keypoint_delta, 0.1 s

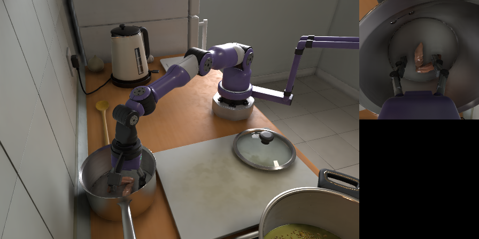R -134 521 422, -9 99 -10, -100 -9 4, 56. Camera 543, 0 59 81, 100 1 0

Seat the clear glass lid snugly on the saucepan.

R504474503496499491496497497
